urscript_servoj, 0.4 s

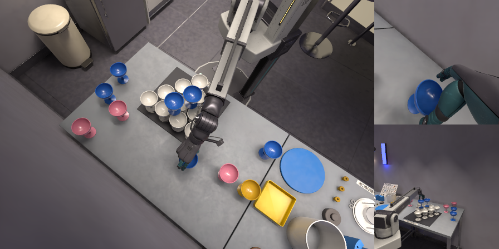R joints -38 94 267 -12 -58 19, 735 515 117, 0 0 -100, 93 37 0, 93, tips 15 -10 122, 24 103 119, 7 105 123, -9 31 78, -18 32 70. Torso joints 630. Base. Camera 860 621 981, -22 -27 -94, -85 52 5
servoj([-0.6626, 1.6351, 0.267, -0.2022, -1.0180, 0.3371])
rq_move(0)
set_thumb([0.015, -0.010, 0.122])
set_index([0.024, 0.103, 0.119])
set_middle([0.007, 0.105, 0.123])
set_ring([-0.009, 0.031, 0.078])
set_little([-0.018, 0.032, 0.070])
set_torso([0.630])
set_base([0.000, 0.000, 0.0000])

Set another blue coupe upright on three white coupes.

servoj([-0.6608, 1.6058, 0.265, -0.2048, -0.9887, 0.3421])
rq_move(14)
set_thumb([0.015, -0.003, 0.122])
set_index([0.024, 0.098, 0.121])
set_middle([0.007, 0.098, 0.123])
set_little([-0.018, 0.032, 0.071])
set_base([0.000, 0.000, -0.0001])
